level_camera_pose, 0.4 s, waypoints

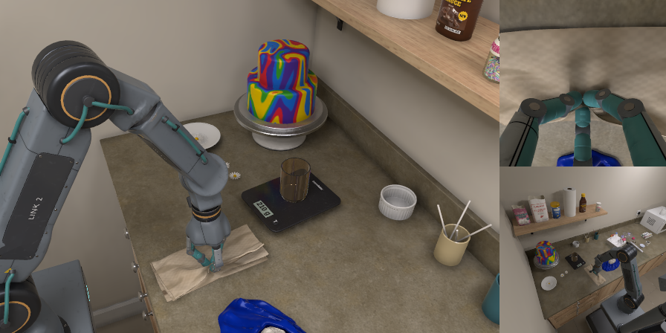R -79 826 687, 2 100 -4, 100 -2 -4, 4, tips 0 -10 147, 9 4 146, -9 6 146. Camera 844, 1 62 78, 100 -1 0
R480707422502600496600498496004t500500500i500500500m500500500

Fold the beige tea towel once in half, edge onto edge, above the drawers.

R480705422502600496600498496000t500506500i495498500m500499500
